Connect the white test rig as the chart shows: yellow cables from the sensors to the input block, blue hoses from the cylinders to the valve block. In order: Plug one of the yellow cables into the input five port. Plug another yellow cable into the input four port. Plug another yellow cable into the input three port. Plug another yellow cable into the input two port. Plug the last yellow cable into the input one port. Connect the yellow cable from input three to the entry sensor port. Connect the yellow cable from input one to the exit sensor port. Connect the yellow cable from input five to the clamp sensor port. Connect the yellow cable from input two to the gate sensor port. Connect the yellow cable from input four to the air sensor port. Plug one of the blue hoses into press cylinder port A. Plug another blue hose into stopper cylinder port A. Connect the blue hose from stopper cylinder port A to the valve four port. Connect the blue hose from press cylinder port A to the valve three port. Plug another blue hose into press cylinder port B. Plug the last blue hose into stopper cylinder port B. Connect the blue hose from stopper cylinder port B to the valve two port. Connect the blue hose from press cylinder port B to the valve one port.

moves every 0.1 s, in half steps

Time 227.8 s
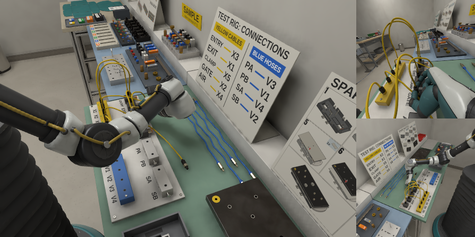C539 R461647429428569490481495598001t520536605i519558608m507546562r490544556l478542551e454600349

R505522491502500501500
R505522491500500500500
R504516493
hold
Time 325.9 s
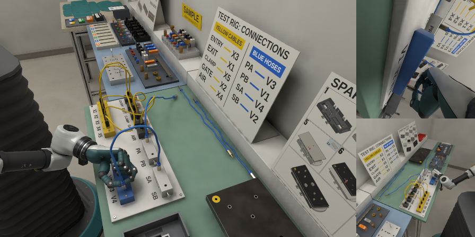C539 R465643351544524413589499545000t517536606i519556608m507545563r490543556l478542551e378588332

hold
R499502502
R497504500501500498500t505522486i506478480
R498508499t505523486i506477480
R498510499500500497500
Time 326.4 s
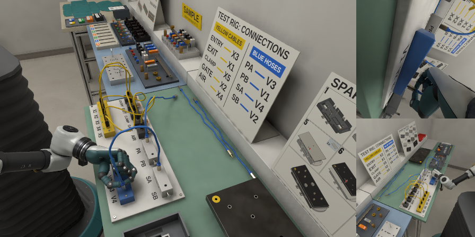C539 R465643351544524414589498545000t518536606i519556608m507545563r490543556l478542551e378588332

R500512500
R498514499501500498500
R498516499
R498518499503502500500
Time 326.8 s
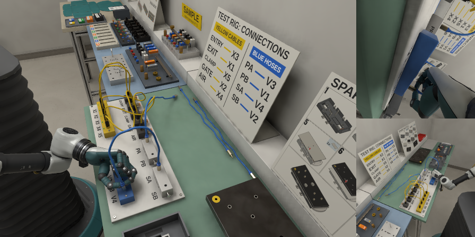C539 R465644351545523414589496546000t517536606i519556608m507545563r490543556l478542551e377589333

R500520497501502498500t504524483i505477482
R498518496
R497512497
hold
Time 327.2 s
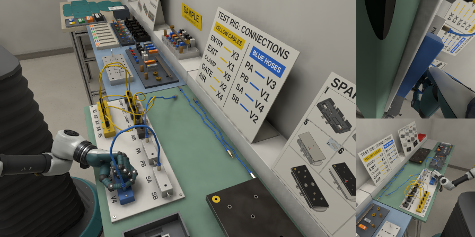C539 R465646351545523414589495545000t515537605i519556608m507545563r490543556l478542551e376591334

hold
hold
hold
R498506499t503512493i502487492
R500502500t500499500i500499500
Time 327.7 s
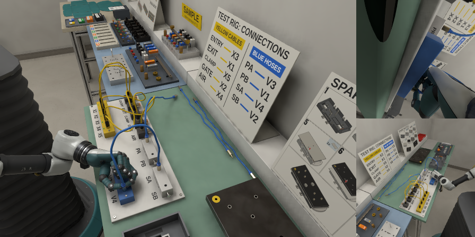C539 R465646351545523414589495545000t515537605i519556609m507545563r490543556l478542551e376591334

R502496501t500498500i499502500
R502492501t501496500i499504500
R502490504t501493501i498508499m500499503r500499502l500499501
R496488510t502492502m500499506r500499504l500500503
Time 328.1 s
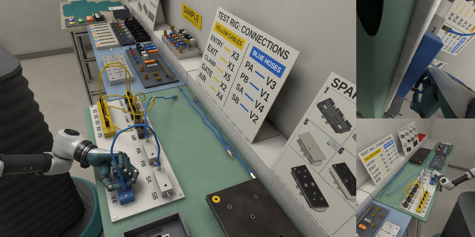C539 R466645351544524414589496545006t515532606i519561608m507544564r490542557l478542551e376590334

R485478532t502496501i499504500m500500506l500499503
R477460554501502498500t502501500i500501500m500500506r500499506l501498505
R478432568504508493500i500499500m500500505r500499505l501498504
R483406571509516487500m500500504r500499505l500500503
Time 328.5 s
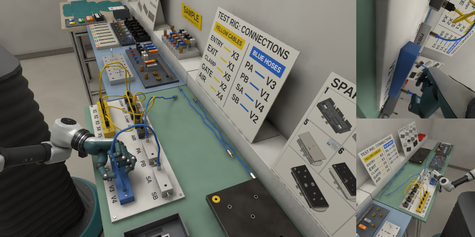C539 R462638359543524413590494543010t517529606i518565608m507544572r490541563l479539557e374593336

R486390570515520486500r500500502l500500502
R486384570519522487500r500500501l500500502
R483382571525522490500r500500501
R486382573532520491500
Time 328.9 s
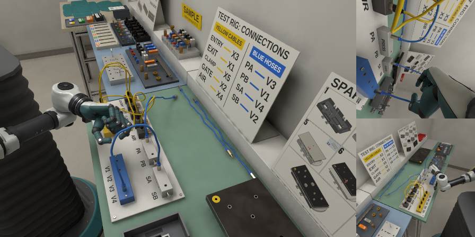C539 R459617372533532411594481529009t517530606i518564608m507544574r490540566l478539559e376599343

R494386580543514493500
R503392588553510494500
R519408597561506495500
R532424603564500497500
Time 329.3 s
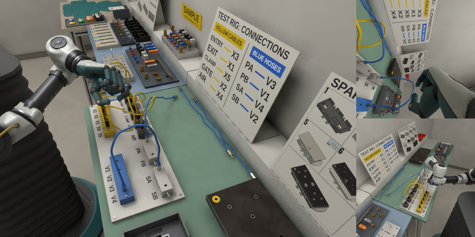C539 R459598389529559425595470513009t517530606i518564608m507544574r490540566l478539559e386609361

R541446611564494500500
R546462615562490502500
R548482619559488506500
R547498616556486509500
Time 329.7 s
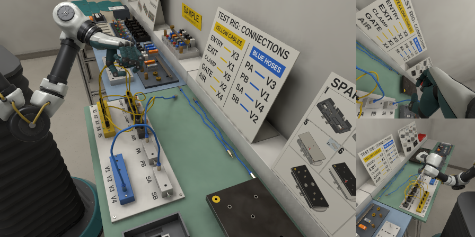C539 R468591412531585457595468505009t517530606i518564608m507544574r490540566l478539559e398613385

R547516616550486512500
R549532612549488514500
R550548607545492515500
R551560600542498518500
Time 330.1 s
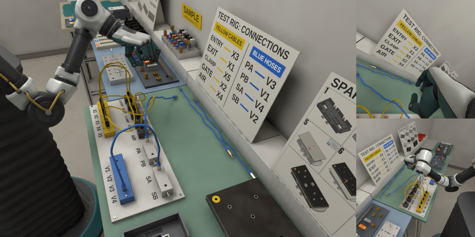C539 R478597434524596489597476503009t517530606i518564608m507544574r490540566l478539559e403611397

R552574593541504517500
R551584584539508516500
R553594576539514513500
R554598566536518510500
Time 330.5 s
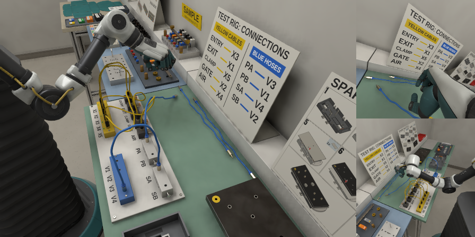C539 R488613453513598514599488494009t517530606i518564608m507544574r490540566l478539559e404610404

R549606556533520508500
R539614550530522505500
R524612542526520504500
R511608539521518503500
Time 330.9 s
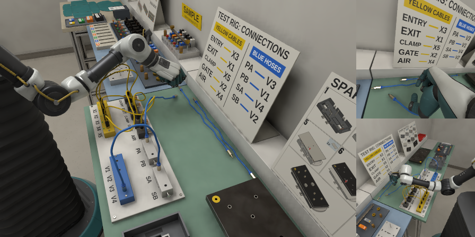C539 R496633464510594532598496479009t517530606i518564608m507544574r490540566l478539559e402610409

R502590534516512500500
R499574531513510501500
R497552524508506499500
R495536517507504498500
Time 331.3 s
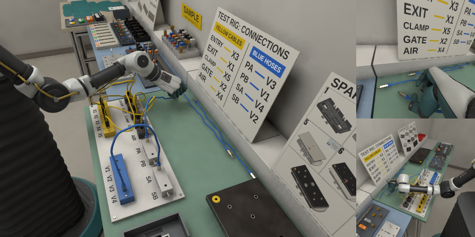C539 R497648471512591540596500472009t517530606i518564608m507544574r490540566l478539559e400611414

R495518509504502498500
hold
R497498500
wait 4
R497496497
